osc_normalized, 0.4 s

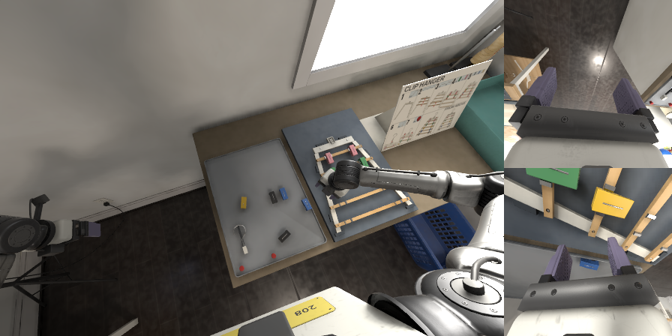R 305 -363 71, 0 0 -100, -89 -46 0, 60. L 386 471 211, 0 0 -100, 0 -100 0, 94. Base. Head -18 69. Camera 213 -17 799, 35 -11 -93, -31 -95 0

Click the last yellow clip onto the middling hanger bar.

[0.080, 0.449, -0.002, -0.002, -0.001, 0.788, -0.28, 0.000, 0.000, 0.000, 0.000, 0.000, 0.000, -1.00, 0.000, 0.000, 0.000, 0.000, 0.000]
